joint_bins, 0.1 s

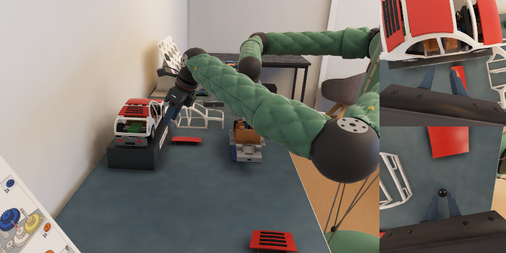R joints 86 16 -93 114 -95 88 -8, 577 148 887, 0 0 -100, -96 -28 0, 22. L joints 69 66 -64 113 70 -79 36, 786 403 967, 42 -6 -91, -14 -99 0, 36. Torso joints 609. Camera 418 1312 1336, 29 -88 -38, -95 -32 1

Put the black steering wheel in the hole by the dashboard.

127 128 127 128 127 127 128 52 128 128 128 128 128 128 128 84 128
